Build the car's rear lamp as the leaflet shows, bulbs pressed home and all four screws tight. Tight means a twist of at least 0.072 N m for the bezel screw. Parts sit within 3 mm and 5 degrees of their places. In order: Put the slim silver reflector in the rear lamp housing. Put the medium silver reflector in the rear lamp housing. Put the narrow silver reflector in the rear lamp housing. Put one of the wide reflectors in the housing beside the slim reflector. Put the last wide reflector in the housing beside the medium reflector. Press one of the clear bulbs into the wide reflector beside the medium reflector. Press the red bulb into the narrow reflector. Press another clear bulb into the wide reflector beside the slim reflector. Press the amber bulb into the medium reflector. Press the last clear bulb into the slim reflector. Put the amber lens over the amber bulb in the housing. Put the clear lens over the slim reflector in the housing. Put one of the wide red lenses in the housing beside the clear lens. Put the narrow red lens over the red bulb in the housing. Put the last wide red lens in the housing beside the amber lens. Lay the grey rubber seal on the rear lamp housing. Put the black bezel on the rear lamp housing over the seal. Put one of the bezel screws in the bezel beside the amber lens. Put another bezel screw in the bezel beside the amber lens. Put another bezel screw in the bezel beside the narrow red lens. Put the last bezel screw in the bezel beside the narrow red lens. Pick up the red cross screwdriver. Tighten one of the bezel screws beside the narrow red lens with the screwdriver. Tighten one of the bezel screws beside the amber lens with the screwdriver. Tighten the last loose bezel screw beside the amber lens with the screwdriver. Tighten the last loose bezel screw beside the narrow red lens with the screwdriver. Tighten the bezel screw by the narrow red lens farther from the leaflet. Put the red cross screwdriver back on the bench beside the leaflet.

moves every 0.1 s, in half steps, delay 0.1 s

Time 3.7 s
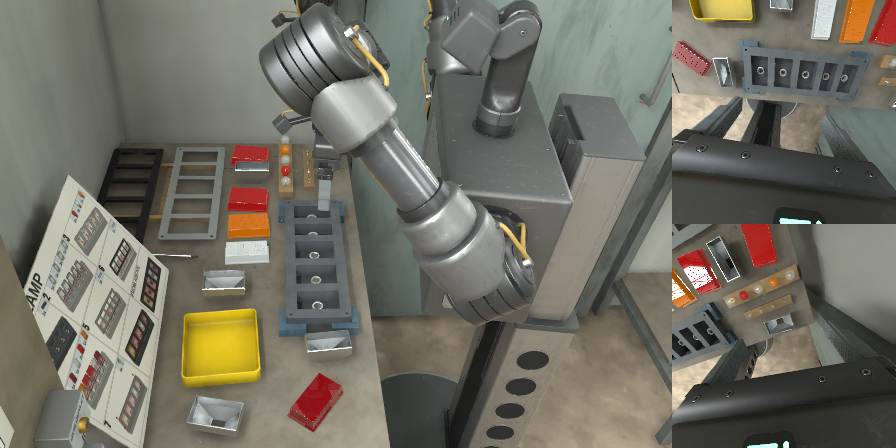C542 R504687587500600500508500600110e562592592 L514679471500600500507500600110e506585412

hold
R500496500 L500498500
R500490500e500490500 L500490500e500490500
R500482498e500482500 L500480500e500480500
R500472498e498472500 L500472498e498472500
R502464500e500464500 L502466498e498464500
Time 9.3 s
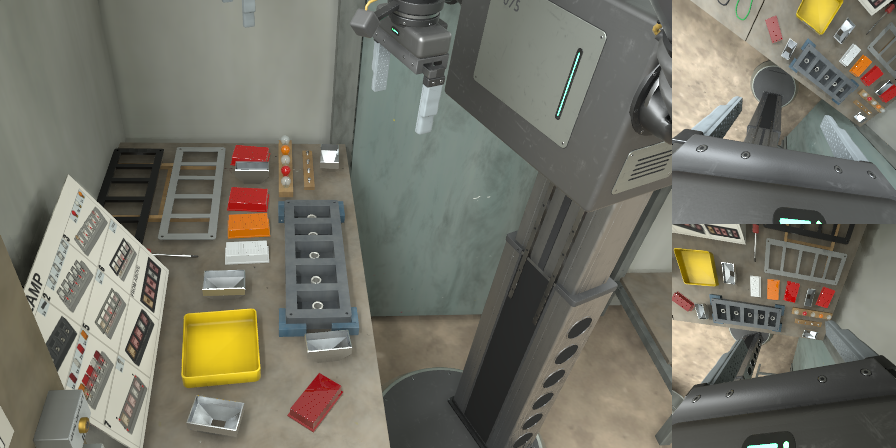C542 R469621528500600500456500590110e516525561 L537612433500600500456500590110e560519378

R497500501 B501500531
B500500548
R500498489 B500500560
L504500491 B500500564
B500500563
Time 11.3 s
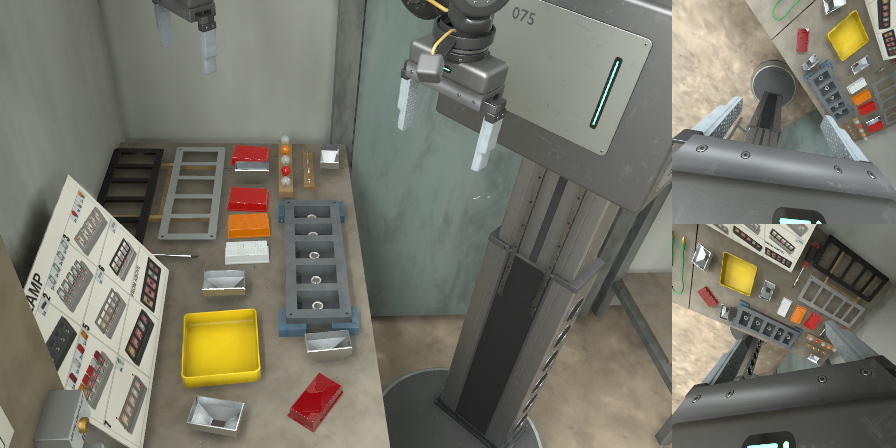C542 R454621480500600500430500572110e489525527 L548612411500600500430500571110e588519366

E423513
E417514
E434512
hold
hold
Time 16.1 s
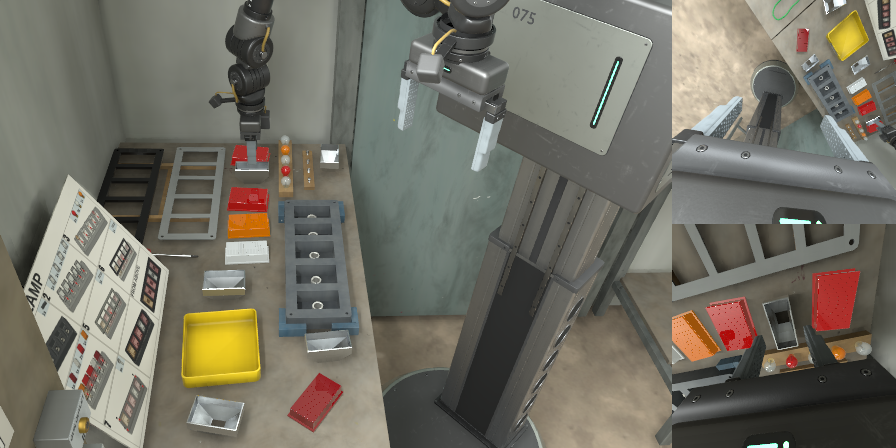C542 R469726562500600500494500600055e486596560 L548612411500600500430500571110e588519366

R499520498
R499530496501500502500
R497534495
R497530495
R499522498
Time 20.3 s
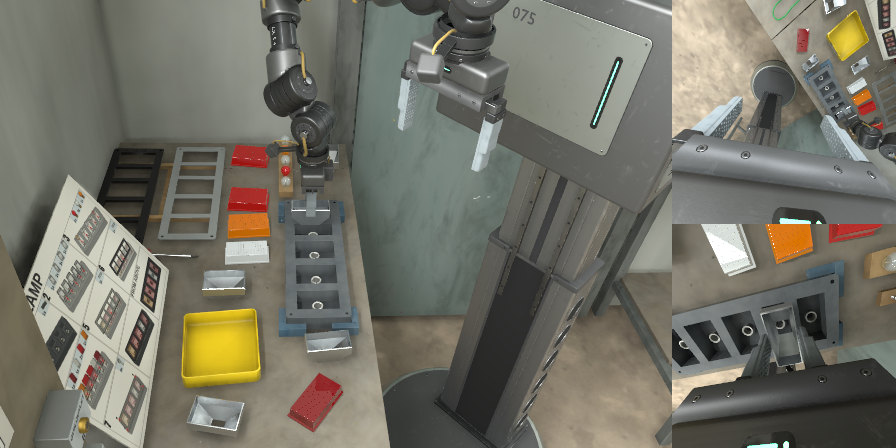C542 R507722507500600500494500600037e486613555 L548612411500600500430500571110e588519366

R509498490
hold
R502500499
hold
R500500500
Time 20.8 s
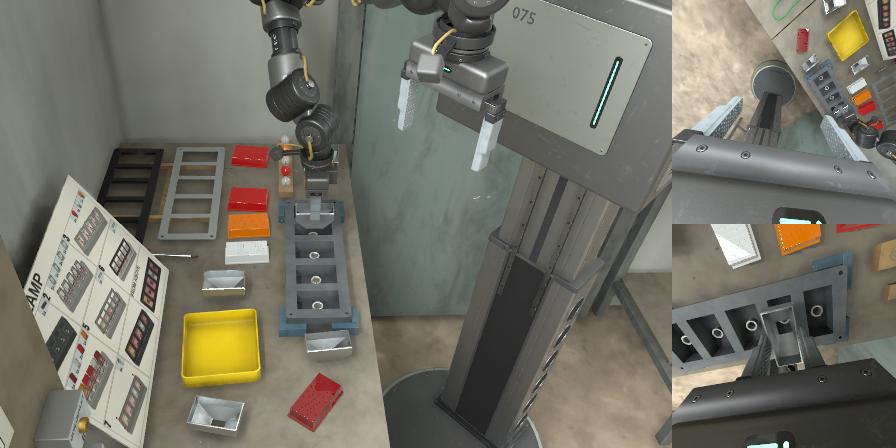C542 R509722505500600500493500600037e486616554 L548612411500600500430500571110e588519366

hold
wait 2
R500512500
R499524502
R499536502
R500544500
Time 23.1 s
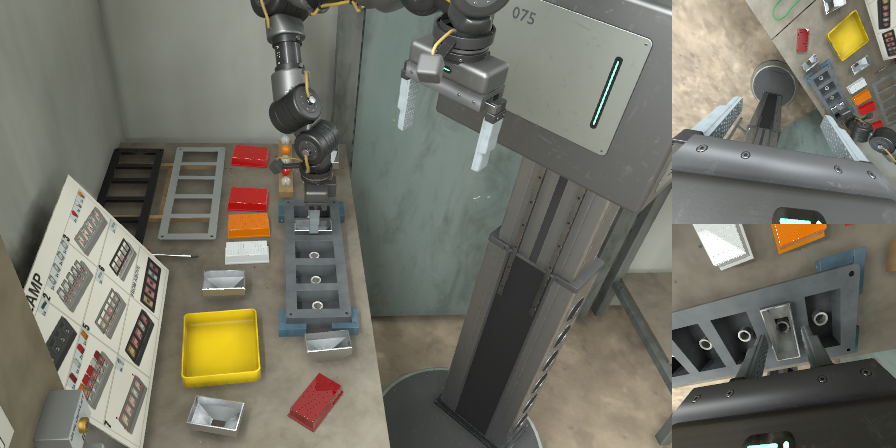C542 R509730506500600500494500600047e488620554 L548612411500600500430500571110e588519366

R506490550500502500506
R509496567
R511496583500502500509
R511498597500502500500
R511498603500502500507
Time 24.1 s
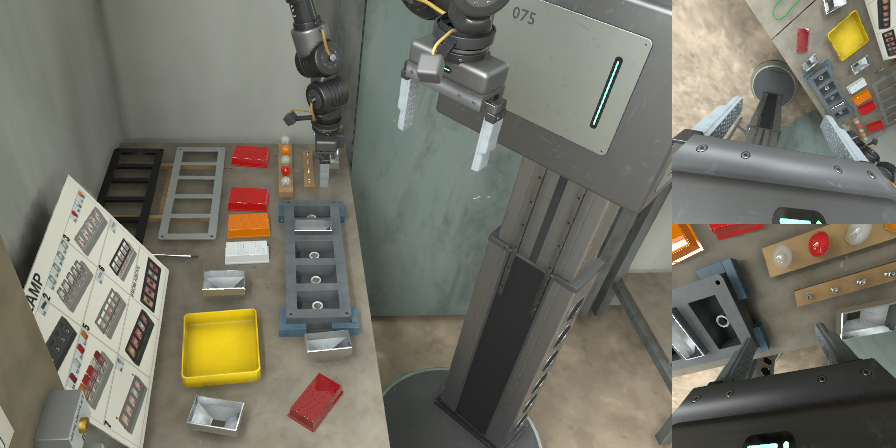C542 R514727549500600500498500600084e489599563 L548612411500600500430500571110e588519366

R516502603500502500505
R515500590
R511498574500502500503
R507498552
R507498533
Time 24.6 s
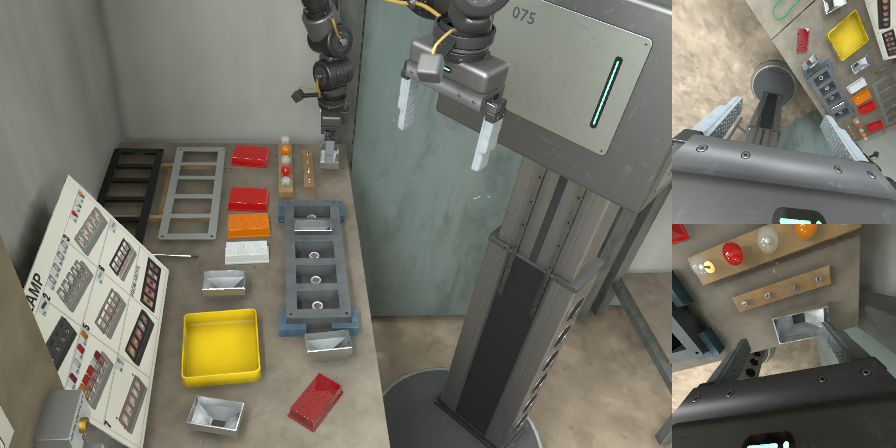C542 R517727574501600500500500600100e492600565 L548612411500600500430500571110e588519366

R504500520
R501500511
R501500504
hold
hold
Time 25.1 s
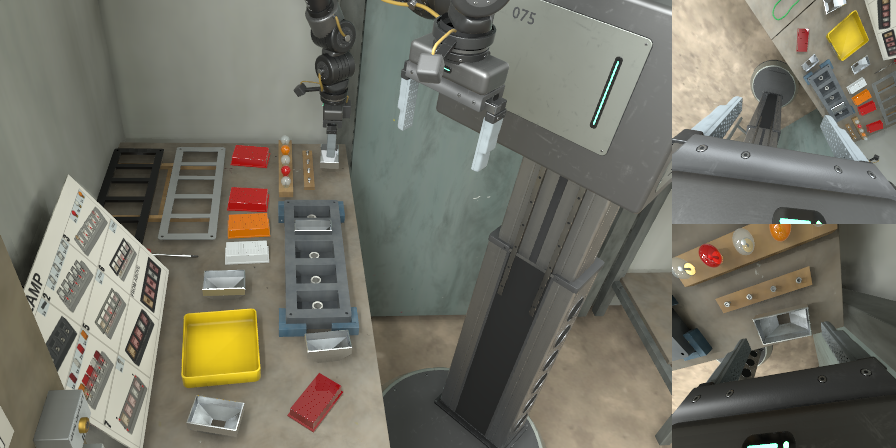C542 R518727579501600500500500600100e493601566 L548612411500600500430500571110e588519366

hold
hold
R499514498
R499528498501500502500
R499536498
R499534498
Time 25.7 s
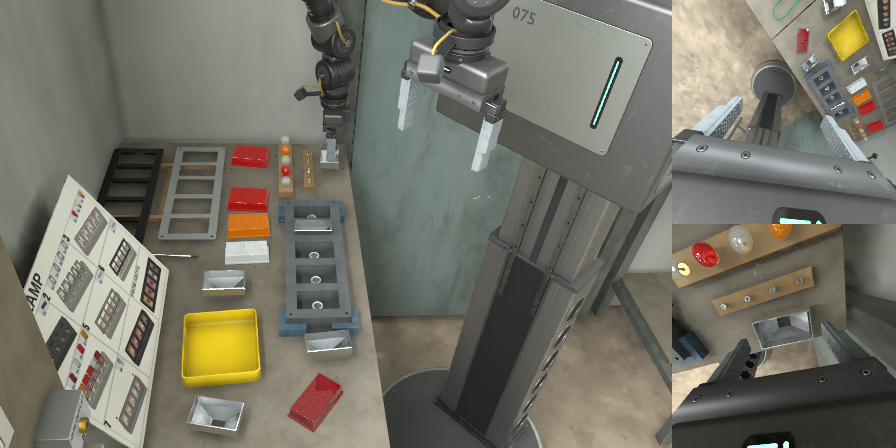C542 R518731579500600500500500600100e494603566 L548612411500600500430500571110e588519366

R501526498
R500514500
hold
hold
R500500500500500500477
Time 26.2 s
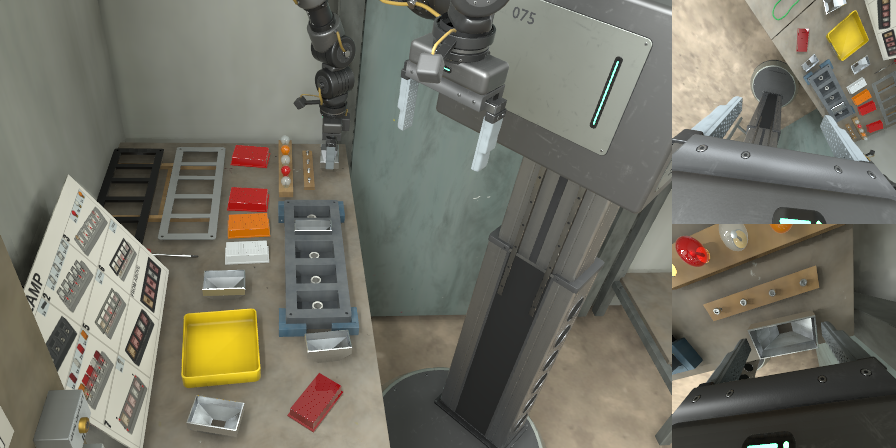C542 R518736579499600500500500600100e496608567 L548612411500600500430500571110e588519366

hold
hold
hold
hold
hold
R500486500
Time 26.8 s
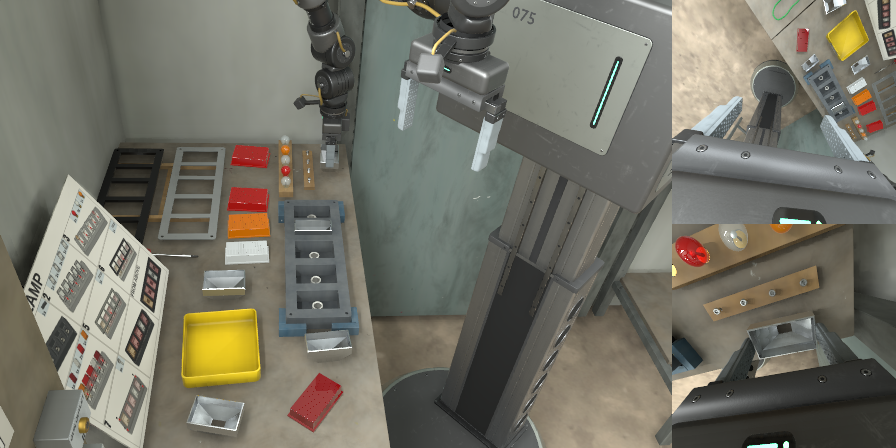C542 R518736579500600500500500600083e496608567 L548612411500600500430500571110e588519366

R501470498
R501452498
R503442497
R503444490500496500500
R501452482500494500500
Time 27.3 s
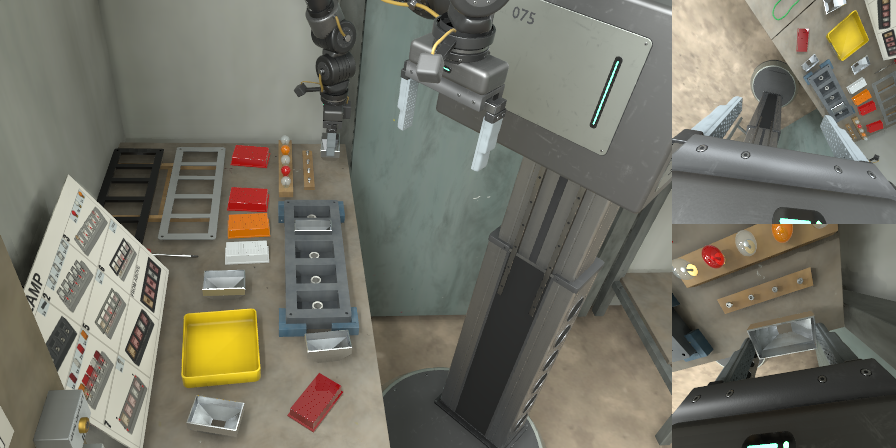C542 R518724578499600501499499600083e492598565 L548612411500600500430500571110e588519366

R501470469498488499500
R499486454498482499500
R496496436500476500500
R494498421500472500500
R496500409500468500500
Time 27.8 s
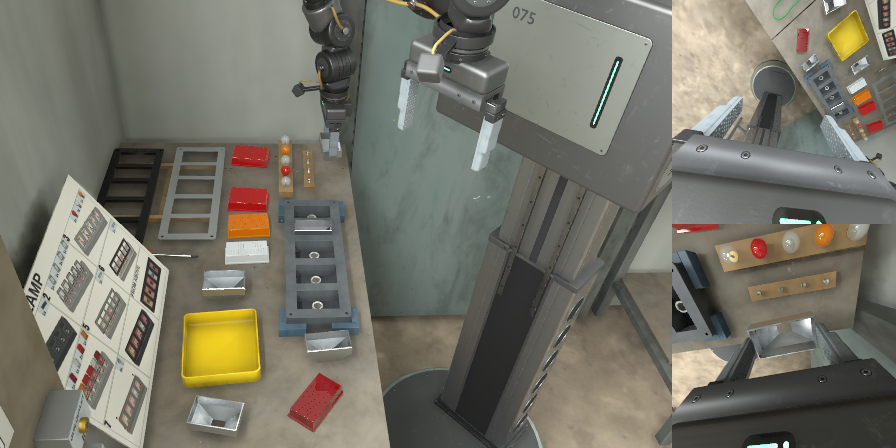C542 R517719566499600500484500599083e489594563 L548612411500600500430500571110e588519366

R497502405500464500500
R497502403501464498500
R498502399499464498500
R498500399498464499500
R500500400500462500500
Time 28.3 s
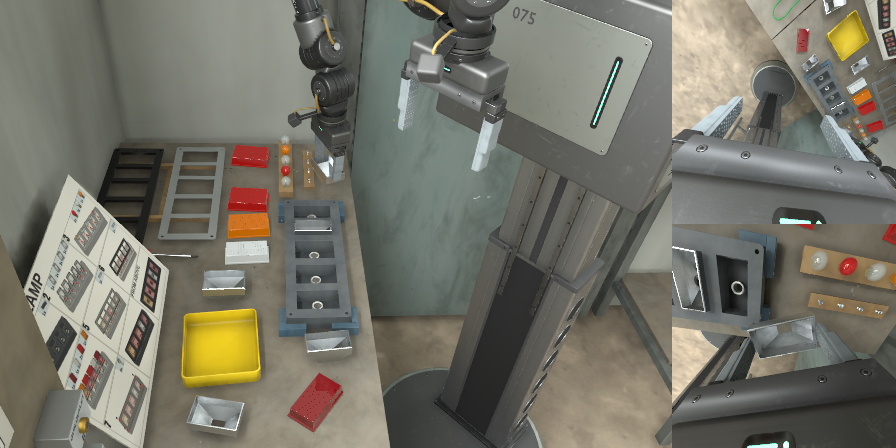C542 R516720541500600500453500588083e488595562 L548612411500600500430500571110e588519366

R498500401500464500500
R498500401500464500500
R499500404501464498500
R500500402501464498500e493574469
R497500403500464500500
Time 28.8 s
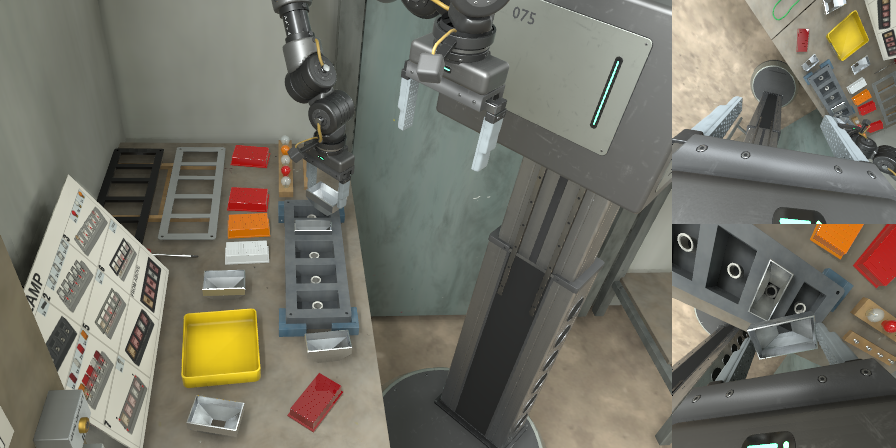C542 R515720514500600500426500567083e488607560 L548612411500600500430500571110e588519366

R496500401500462500500
R497500403502464501500
R498498401502464501500
R498498401502464501500e472578383
R498500401502464501500e461552370
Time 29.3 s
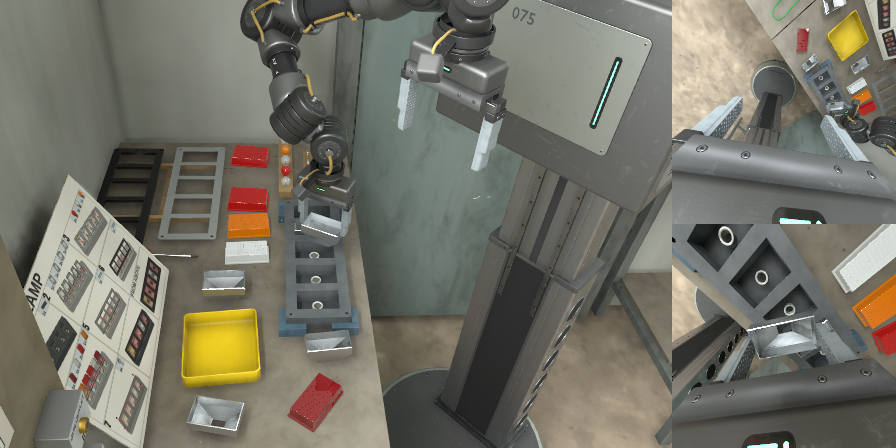C542 R514719485500600499406500534083e482634536 L548612411500600500430500571110e588519366

R496502401502464501500e457528362
R497502403502464499500e459508365
R498500414502468499500e467496380
R499500425500472500500e474488396
R500500444500480500500e483486424
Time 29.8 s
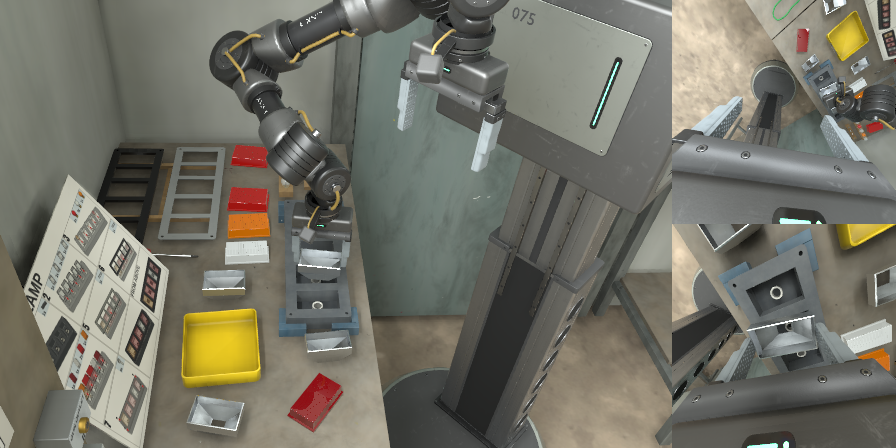C542 R513720462500600500400500506083e474637508 L548613411500600500430500571110e588519366

R499502460500484500500e487486444
R500506471500488500500e494490458
R500510477500492500500e496494472
R500512485498494499500e499494483
R500510494e498494491
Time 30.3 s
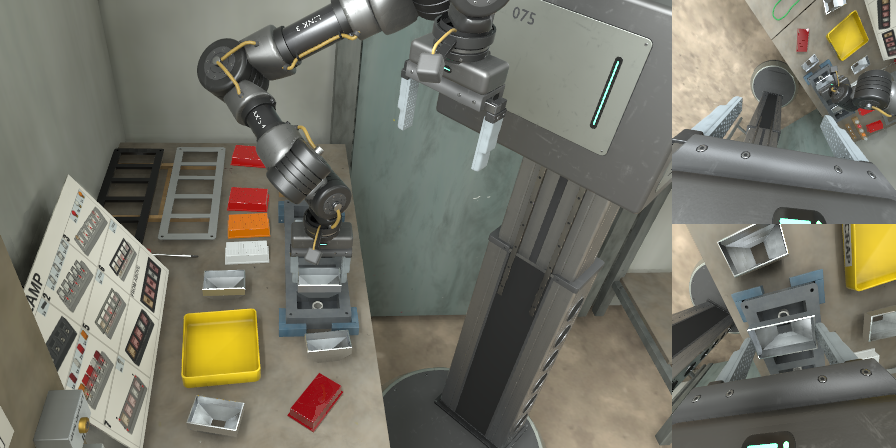C542 R512721453500600500400500494083e471634494 L548612411500600500430500571110e588519366

Re499498496
hold
hold
hold
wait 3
R500510500502500501500
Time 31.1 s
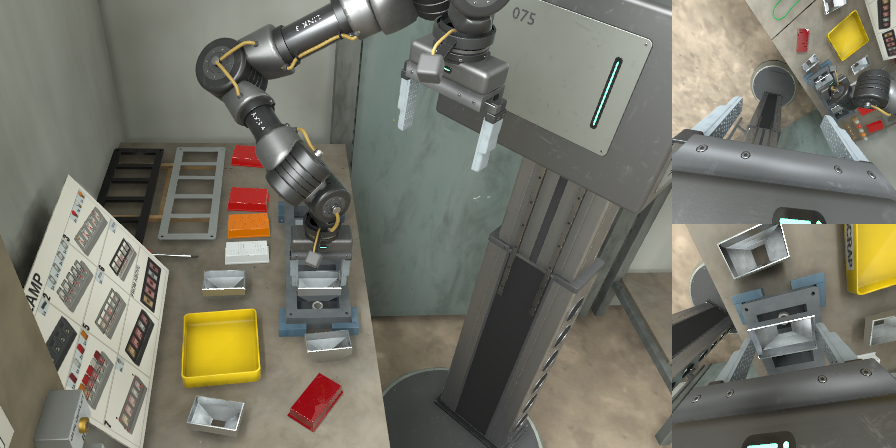C542 R512722452500600500400500493083e470634493 L548612411500600500430500571110e588519366

R500522500
R500534500
R500540500
R500538500
R502528501500500500500
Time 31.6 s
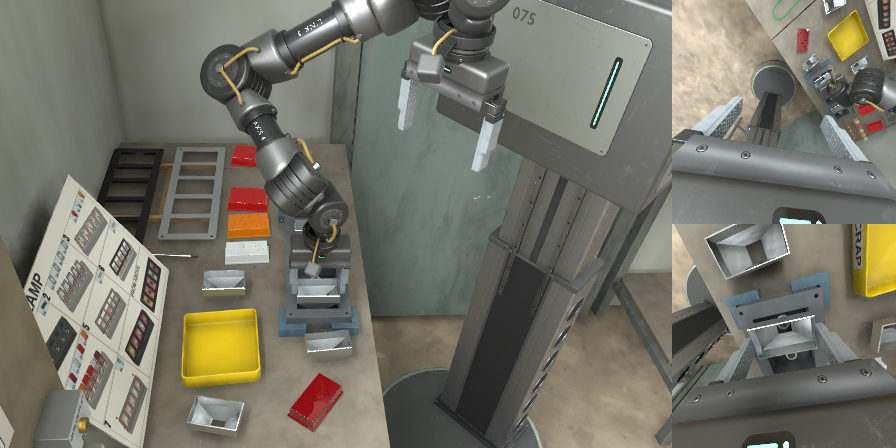C542 R512729452500600501400500494083e472637493 L548612411500600500430500571110e588519366

R500518500
R500512500
hold
hold
hold
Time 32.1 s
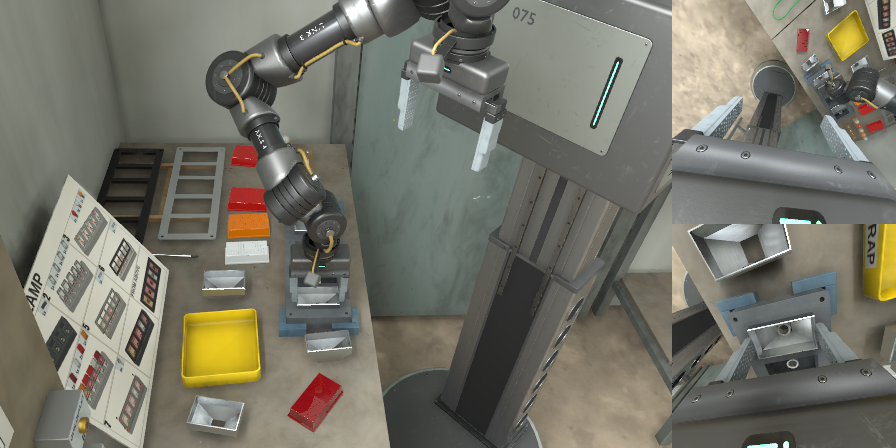C542 R512734452500600501400500494083e474640494 L548612411500600500430500571110e588519366

R500500500500500500514
R500500500500500500510
hold
hold
R500492500
R501478498
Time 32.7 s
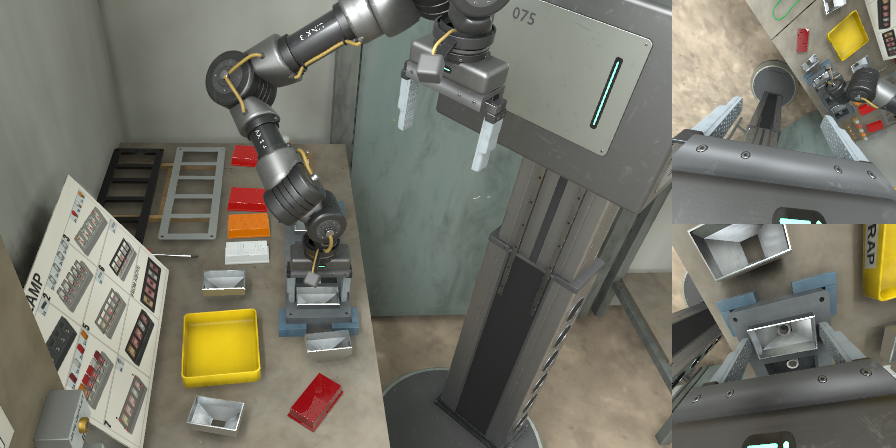C542 R512734452500600501400500494093e474640494 L548612411500600500430500571110e588519366

R501468488500498500500
R506468473500496500504
R509476455500496500503
R512490437500494500500
R514498425500494500500e510496417
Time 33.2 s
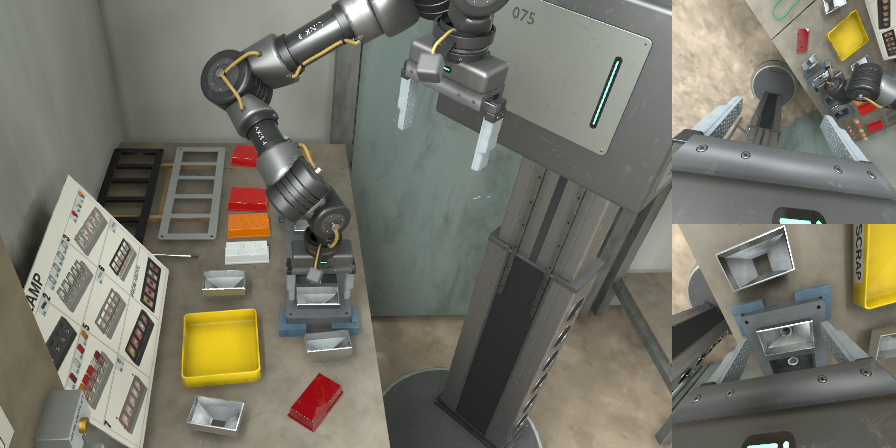C542 R513727447500600500400500491096e473638488 L548612412500600500430500571110e588519366

R517500422500494500500e509486407
R515498429500492500503e513488420
R511498447e514494446
R508498465500496500500
R506498481
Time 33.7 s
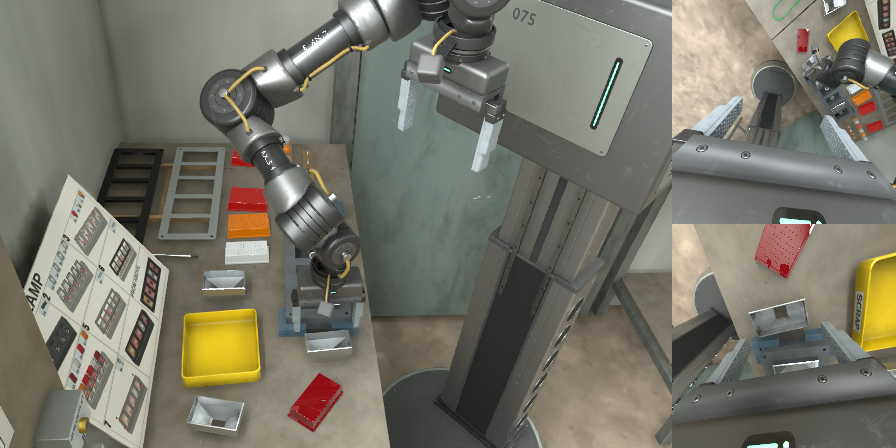C542 R516727428500600500401500485099e475636468 L548612411500600500430500571110e588519366

R502498492
hold
hold
hold
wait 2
R502514501
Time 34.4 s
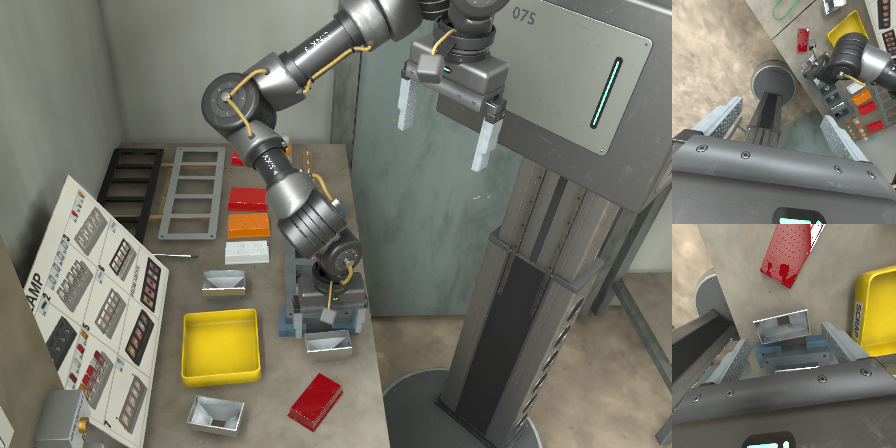C542 R517727426500600500401500484099e476636465 L548612411500600500430500571110e588519366

R502530501
R504536501
R502532501498500501500
R502524501
R500514500
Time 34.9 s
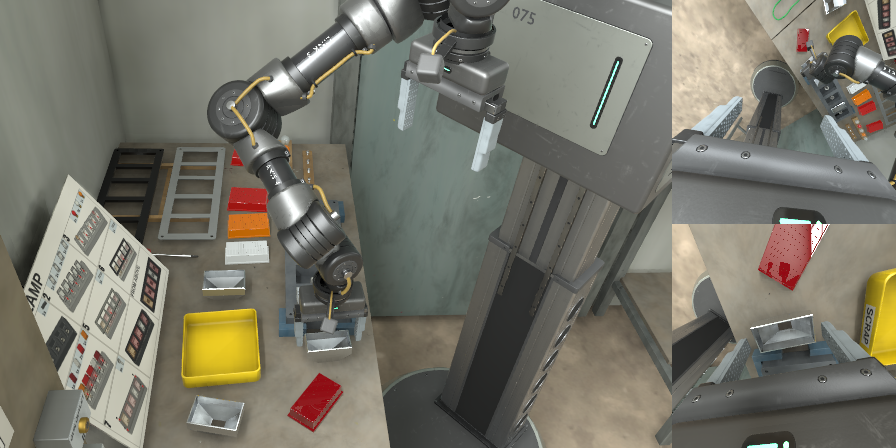C542 R518734426500600500401500484099e479640466 L548612411500600500430500571110e588519366

hold
hold
R500500500500500500478
hold
hold
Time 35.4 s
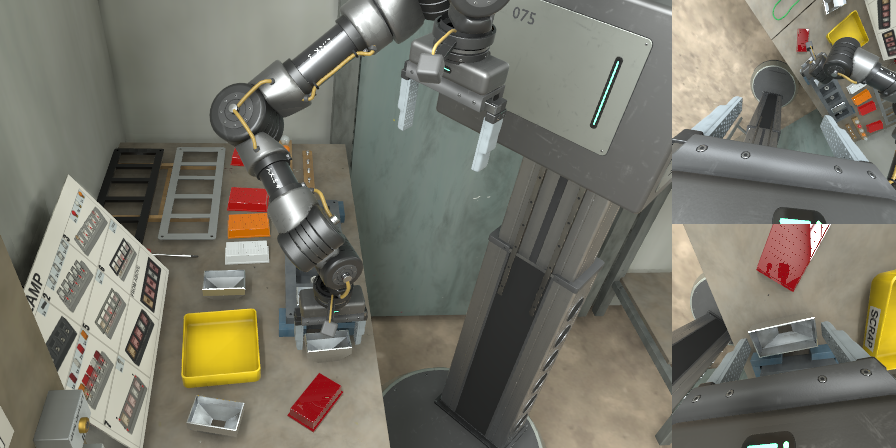C542 R518735426500600499401499484096e479641467 L548612411500600500430500571110e588519366

hold
hold
R502500501500500500493
R500500500500500500504
hold
R500500500
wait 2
R502486501
R502470501
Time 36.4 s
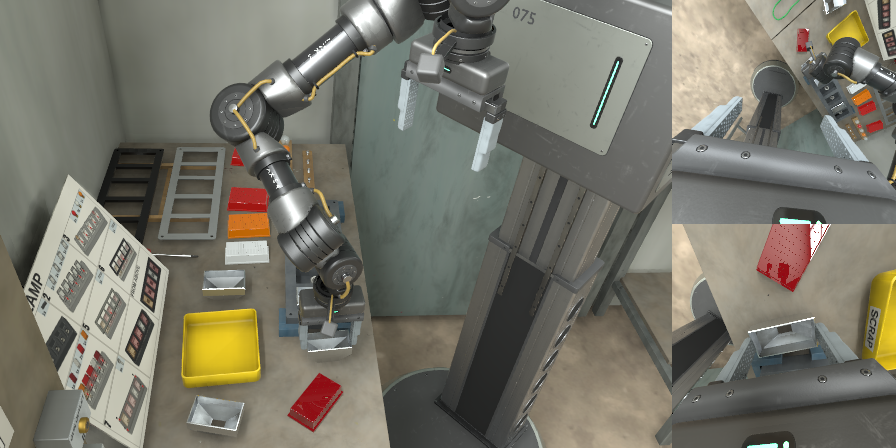C542 R518735426500600499401499484083e479641467 L548612411500600500430500571110e588519366

R500452500
R498440501e478456481
R499442510e473444478
R499452518e475448484
R498470535e478462504
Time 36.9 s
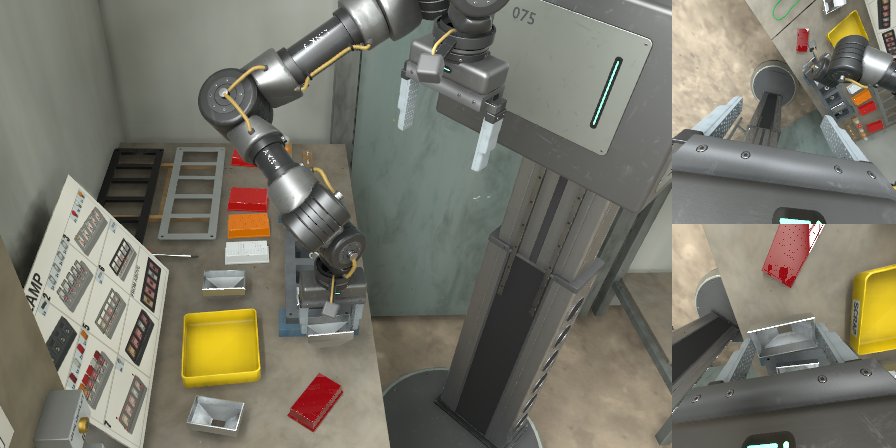C542 R518723427499600499401499485083e475632464 L548612411500600500430500571110e588519366

R495486553502502499500e479478527
R491496574e477492556
R488500590500502500500e476500581
R488500605500502500500e477500598
R487498609500504500500e480496609
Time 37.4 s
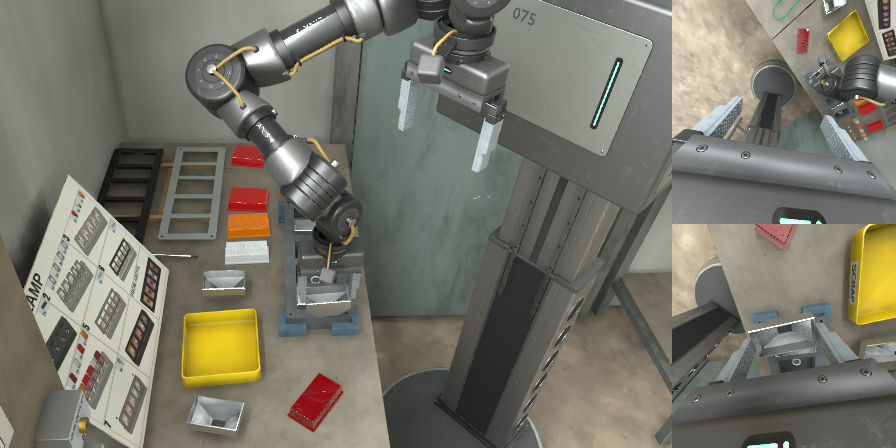C542 R516719443500600500401500486083e469627474 L548613411500600500430500571110e588519366

R488500611500504500500e488498626
R487502613500504500500
R487504613
R486506613500502500500
R487502609500504500500
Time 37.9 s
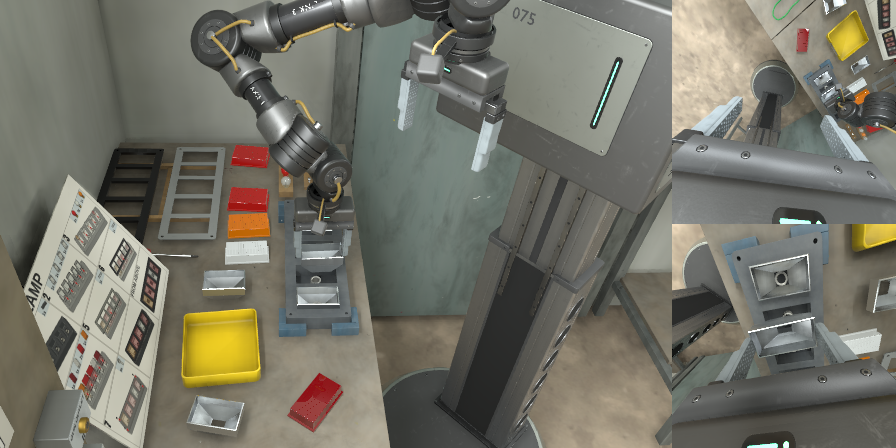C542 R513719472500600500401500489083e467625508 L548612411500600500430500571110e588519366

R487496607
R487494609500502500500
R485494608500504500500
R486496596
R488498582498502499500
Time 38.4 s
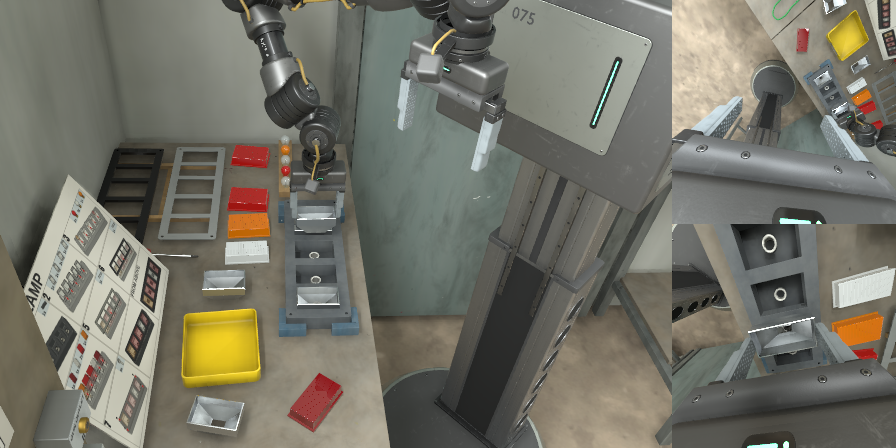C542 R509719502500600501400500492083e476612544 L548612411500600500430500571110e588519366

R491500564
R494502548
R498506535
R500510529
R501512517500502500500
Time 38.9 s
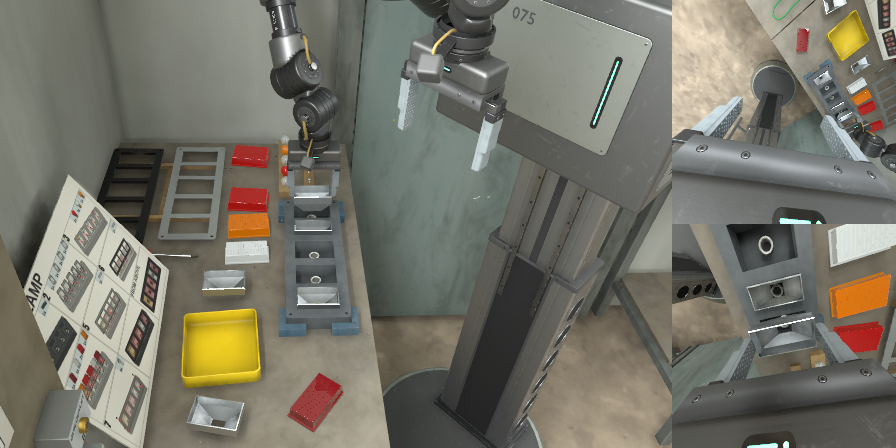C542 R507720518500600500400500493083e483602556 L548612411500600500430500571110e588519366

R500512506
hold
hold
R501500498
hold
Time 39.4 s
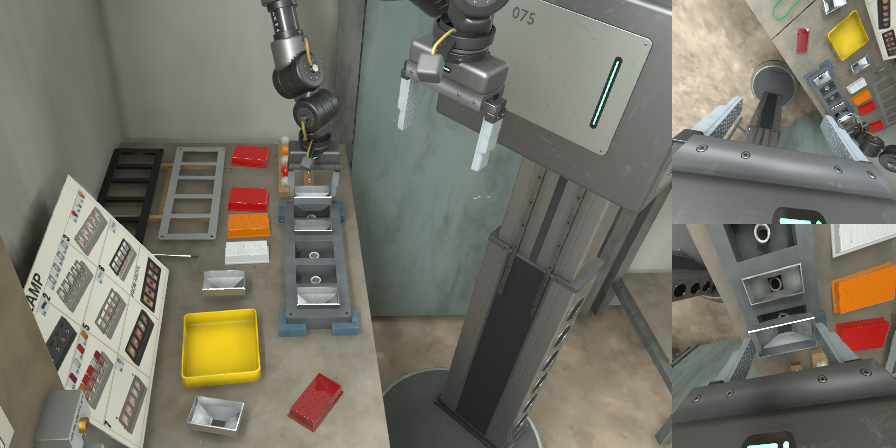C542 R508722521500600500400500494083e483602556 L548612411500600500430500571110e588519366

hold
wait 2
R500510500
R500524500
R500536500
R501540498
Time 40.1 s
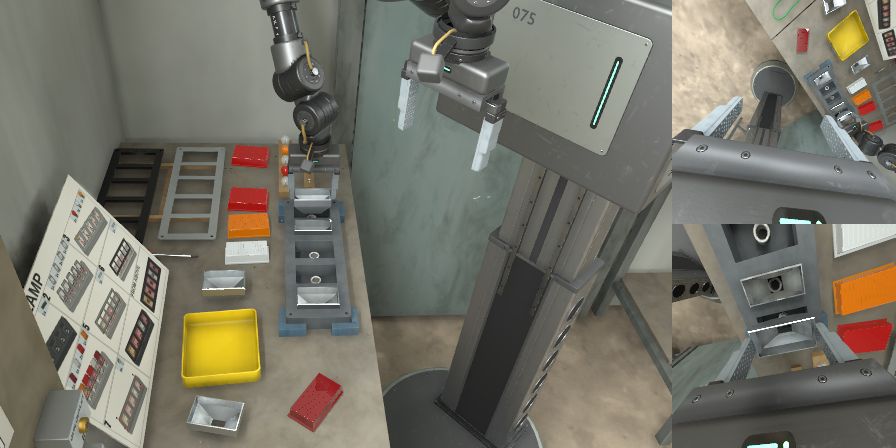C542 R508725521500600500400500494083e482605555 L548612411500600500430500571110e588519366

R502536501
R502528501
R502520501
R502514499e493510488
hold
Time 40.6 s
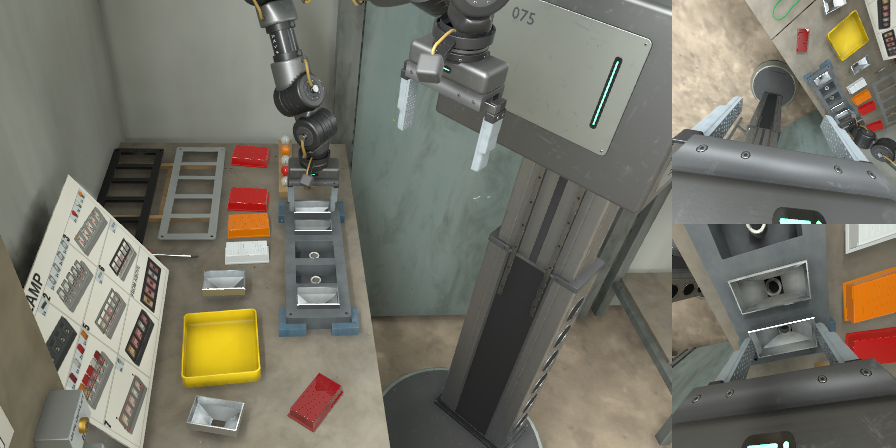C542 R508733520500600500400500494083e481612551 L548612411500600500430500571110e588519366

hold
hold
hold
R502500501500500500514
R502500501500500500510
hold
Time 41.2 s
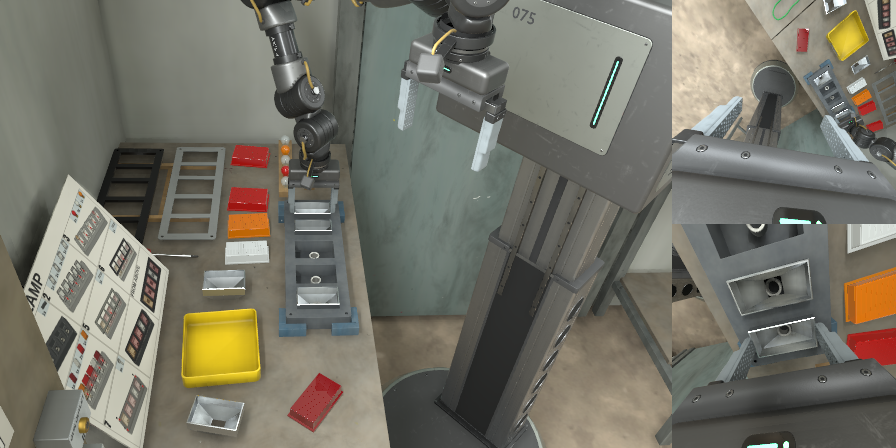C542 R508734520500600500400500494084e481612550 L548612411500600500430500571110e588519366

hold
R501494498
R499480498
R494470492
R485466481
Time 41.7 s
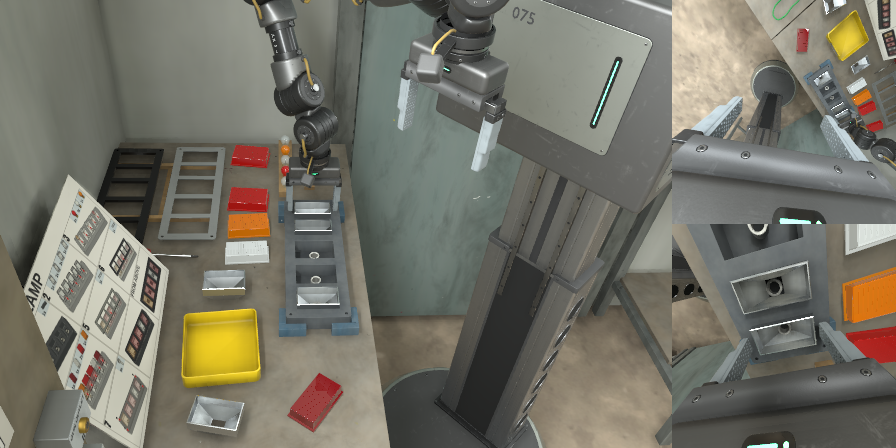C542 R508731520500600500400500494093e481611551 L548612411500600500430500571110e588519366

R475474465
R466486454
R457496441502498499505
R447498426
R440500415
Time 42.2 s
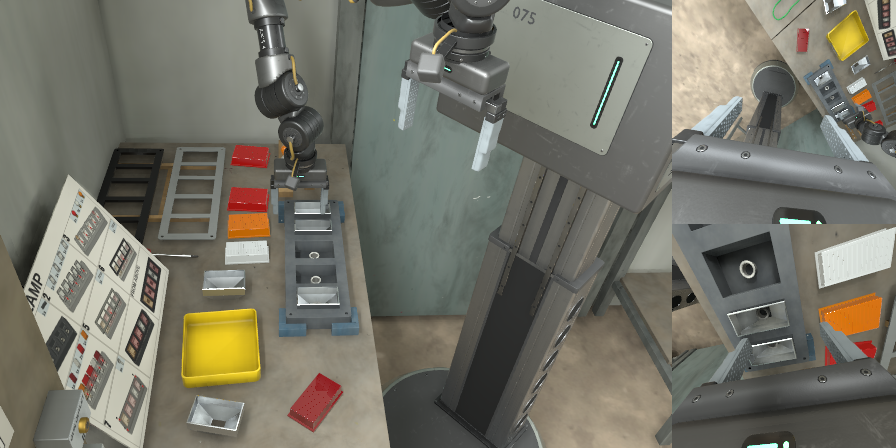C542 R499727508500600500400500493099e478609548 L548612411500600500430500571110e588519366

R435500410
R433500409500498500500e468518432
R430500411e469514428
R430500413e472512427
R434500412
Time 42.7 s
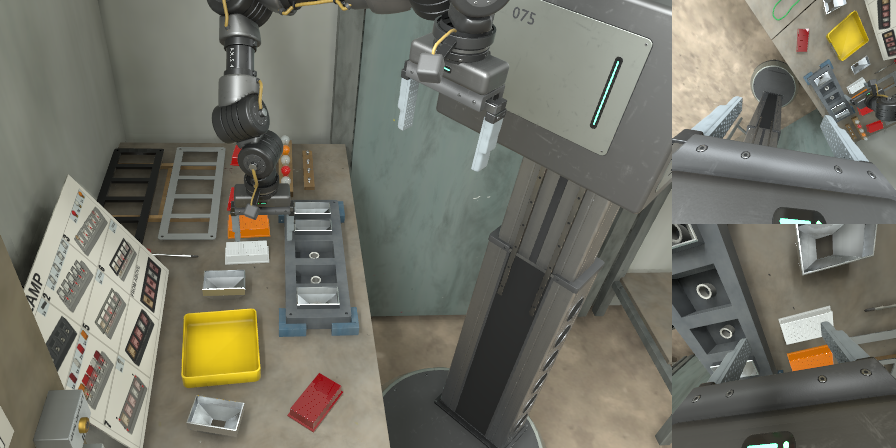C542 R480727485501600500400501492098e470614532 L548612411500600500430500571110e588519366

R441500416499498502504
R447500426
R455500441
R467498457500500500497
R479500471
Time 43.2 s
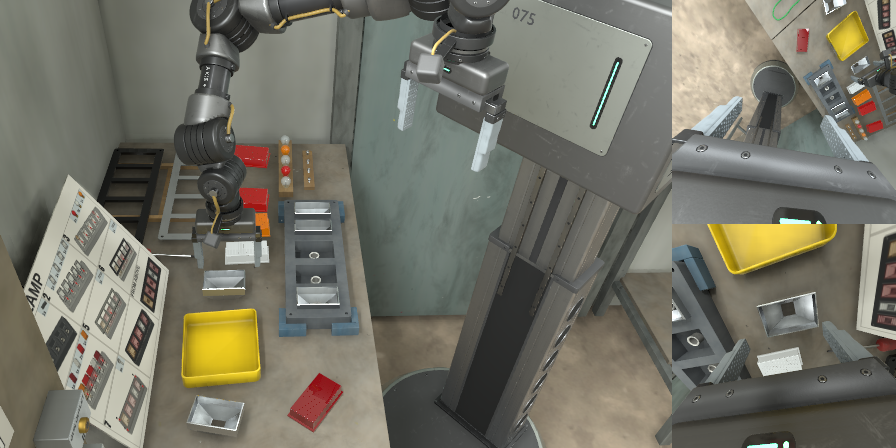C542 R466727466500600500400500491102e465618514 L548612411500600500430500571110e588519366

R490500485
R496500493
hold
hold
hold
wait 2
